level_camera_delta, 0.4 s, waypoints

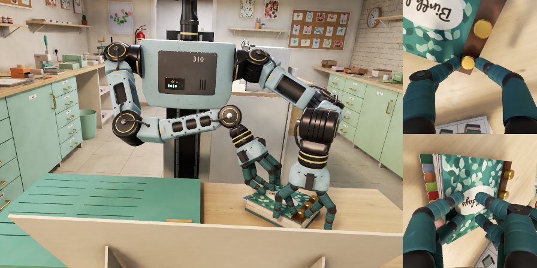R 206 382 673, 51 77 -39, 61 -64 -46, 14, tips 19 -15 131, 19 15 131, -19 15 131, -19 -15 131. L 253 384 546, 0 100 -1, 94 0 -35, 16, tips 19 13 132, 19 -19 133, -19 -56 131, -19 56 131. Base. Camera 441, 1 33 94, 100 -4 0

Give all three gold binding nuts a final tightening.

R499511498500500501516t500484503i500500500m500499500r500483503 L500501499500501500485t500481491i500510500m500500500r500501500 B500500500
